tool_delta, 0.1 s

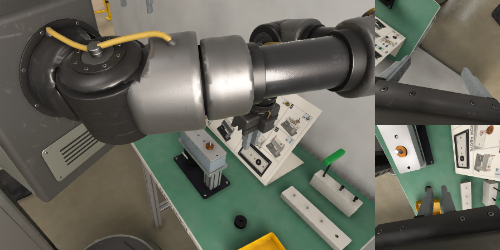R 168 506 476, 0 100 0, 84 0 54, 18. L -178 298 927, 0 100 0, -83 0 55, 110. Base. Camera 1554, 0 68 73, 100 0 0

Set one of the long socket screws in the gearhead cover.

R455533500500500500500 L500500500 B500500500
